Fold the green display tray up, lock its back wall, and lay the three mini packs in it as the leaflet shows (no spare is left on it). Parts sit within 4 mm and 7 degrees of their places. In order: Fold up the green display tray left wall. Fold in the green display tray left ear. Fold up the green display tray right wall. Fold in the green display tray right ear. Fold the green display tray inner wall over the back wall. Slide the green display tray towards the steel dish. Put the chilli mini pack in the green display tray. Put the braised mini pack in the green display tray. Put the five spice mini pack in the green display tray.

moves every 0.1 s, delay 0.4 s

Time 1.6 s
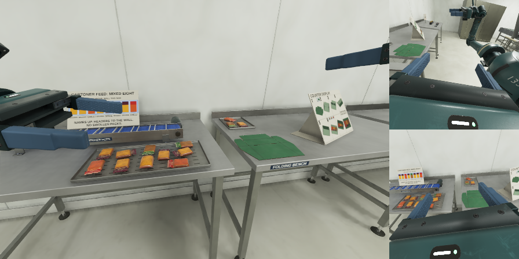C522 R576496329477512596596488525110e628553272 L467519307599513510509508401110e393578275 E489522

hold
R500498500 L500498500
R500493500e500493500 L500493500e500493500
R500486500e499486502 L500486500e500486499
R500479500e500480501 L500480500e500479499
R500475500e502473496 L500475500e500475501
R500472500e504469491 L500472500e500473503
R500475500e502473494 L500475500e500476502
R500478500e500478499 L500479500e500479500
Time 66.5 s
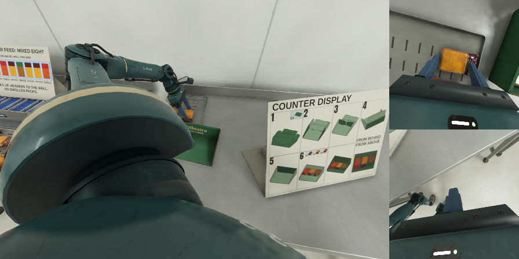C545 R613598241516593534591500459000e597568150 L492619402541591493482500402070e433539348 E559544

L500500500500500500497
hold
hold
L500500500500500500497
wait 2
L500494500
L500487500
L500475500
L500465497
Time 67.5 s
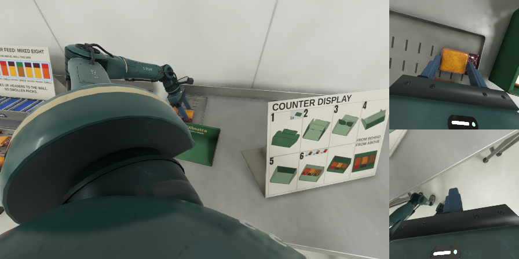C545 R613598241516593534591500459000e597568150 L492619402541591493482500402064e433539348 E559544

L502460485500501500500
L503461472500502500500e479490483
L504464462499503500500e478488480
L505470457499503500500e479488479
L506479453500503500500
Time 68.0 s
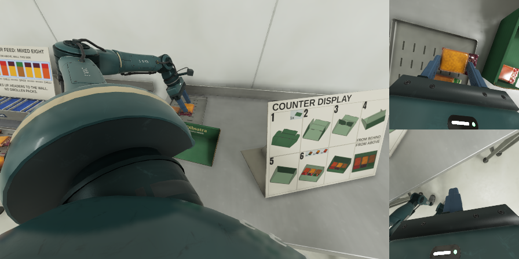C545 R613598241516593534591500459000e597568150 L492607401541591493482500402064e430536346 E559544

L507488451500503500500
L507501449499503500500
L507512450499503500500
L506523453499503500500
L505527460499503500500
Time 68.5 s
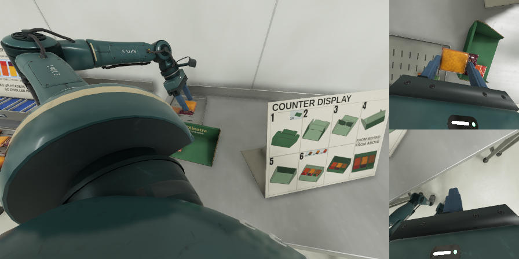C545 R613598241516593534591500459000e597569150 L495591379541591491477501403064e419530336 E559544

L503519476
L501507491
hold
hold
L501512501
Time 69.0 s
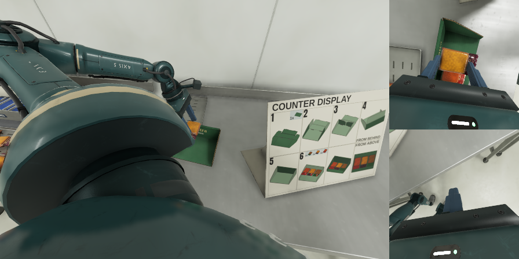C545 R613598241516593534591500459000e597569150 L498600356540591488472500404064e414525329 E559544

L502525501500501499500
L501533501e508509512
L500534501e508510512
L500527500
L499518500
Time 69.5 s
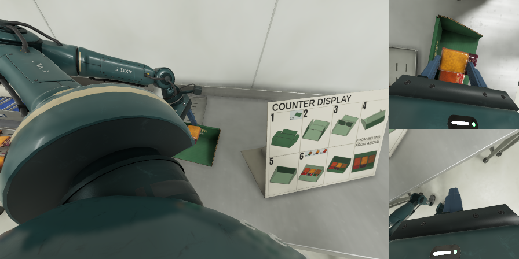C545 R613598241516593534591500459000e597569150 L498605355540591488472500404064e415525329 E559544

L500509500
L500504500500500501506
hold
L500500501500500500500
hold
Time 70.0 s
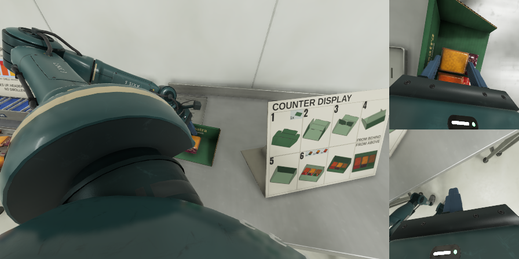C545 R613598241516593534591500459000e597568150 L498618355541591488471500404064e419528335 E559544

hold
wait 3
L500494500
L500487500
L500475500
L500466500
